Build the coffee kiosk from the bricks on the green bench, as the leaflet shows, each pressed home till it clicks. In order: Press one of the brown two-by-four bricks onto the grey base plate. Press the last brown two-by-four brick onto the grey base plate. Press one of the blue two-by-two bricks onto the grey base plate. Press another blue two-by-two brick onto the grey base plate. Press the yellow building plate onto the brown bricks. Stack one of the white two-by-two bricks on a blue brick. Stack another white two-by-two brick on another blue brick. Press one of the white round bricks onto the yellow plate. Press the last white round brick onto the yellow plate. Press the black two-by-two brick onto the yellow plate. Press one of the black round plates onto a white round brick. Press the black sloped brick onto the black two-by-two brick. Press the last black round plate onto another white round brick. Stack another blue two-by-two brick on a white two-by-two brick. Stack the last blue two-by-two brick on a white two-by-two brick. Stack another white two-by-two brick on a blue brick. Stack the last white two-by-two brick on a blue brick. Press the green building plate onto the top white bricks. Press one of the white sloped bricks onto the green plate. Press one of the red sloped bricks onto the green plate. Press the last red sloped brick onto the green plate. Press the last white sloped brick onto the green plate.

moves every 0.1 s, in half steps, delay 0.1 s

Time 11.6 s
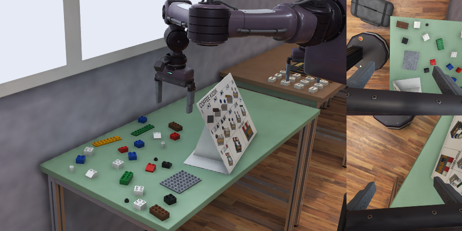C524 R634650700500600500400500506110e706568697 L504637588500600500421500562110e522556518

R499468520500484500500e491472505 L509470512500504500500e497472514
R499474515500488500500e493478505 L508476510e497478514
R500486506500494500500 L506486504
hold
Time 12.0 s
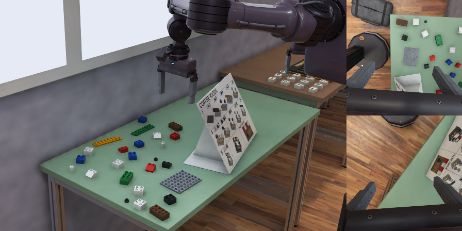C524 R634644704500600500400500494110e705562698 L506631591500600500423500563110e522550521

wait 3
R502498499
L501500497
R503498497 L500500496
hold
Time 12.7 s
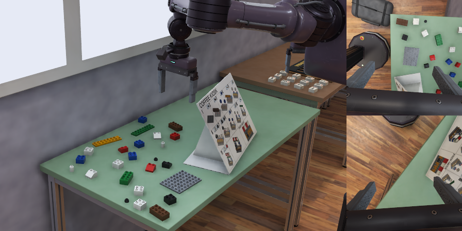C524 R634643704500600500400500493110e705561698 L506631591500600500423500563110e522550521

R501498497
hold
hold
B502500501
B508501504
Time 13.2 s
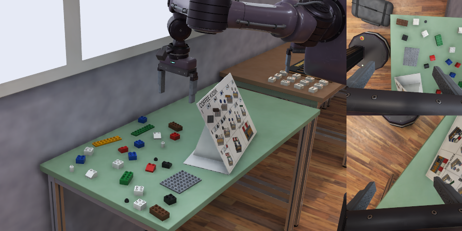C524 R634643704500600500400500493110e705561698 L506631591500600500423500563110e522550520

B515503509
B521504513
B527505516
B534506519
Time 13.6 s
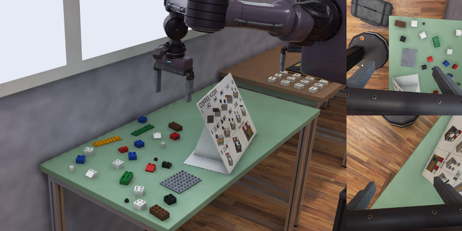C524 R627643707500600500400500491110e697561703 L501631591500600500421500561110e518550521

B539507522
B542507524
B545508526
B547509527
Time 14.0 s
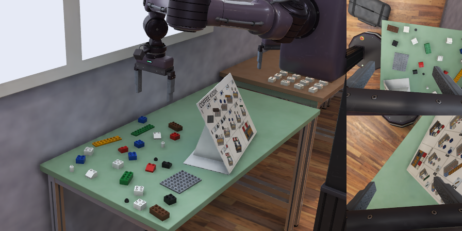C524 R604643715500600500401500484110e675561715 L486631591500600500417500556110e508550522

B549509528
B549509528
B549509528
B547509527
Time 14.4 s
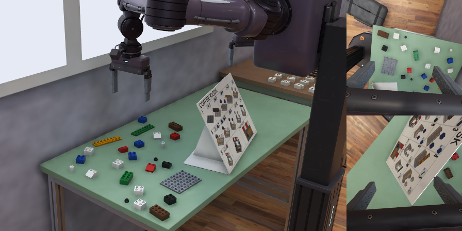C524 R574643723500600500403500476110e645561729 L468631589500600500413500549110e495550523

B544508526
B540507524
B536506521
B531505518
